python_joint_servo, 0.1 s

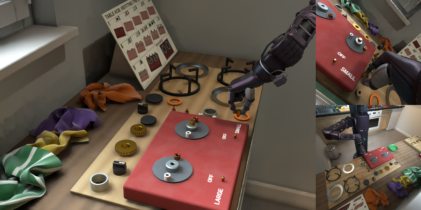R joints 92 48 -104 134 45 -72 82, 433 -88 96, 0 0 -100, 97 23 0, 4, tips 13 27 104, 13 48 105, 5 37 53, -8 35 48, -18 34 43. Torso joints 590. Base. Camera 201 756 586, 44 -76 -49, -87 -50 0
arm.servo_j([1.614, 0.846, -1.820, 2.340, 0.792, -1.252, 1.436])
arm.gripper.move(0.004)
arm.move_thumb(0.013, 0.027, 0.104)
arm.move_index(0.013, 0.048, 0.105)
arm.move_middle(0.005, 0.037, 0.053)
arm.move_ring(-0.008, 0.035, 0.048)
arm.move_little(-0.018, 0.034, 0.043)
torso.move(0.590)
base.move(0.000, 0.000, 0.000)

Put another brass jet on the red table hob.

arm.servo_j([1.681, 0.674, -1.851, 2.256, 0.847, -1.215, 1.462])
arm.gripper.move(0.000)
arm.move_thumb(0.014, 0.037, 0.100)
arm.move_index(0.015, 0.036, 0.101)
arm.move_ring(-0.008, 0.035, 0.047)
torso.move(0.588)
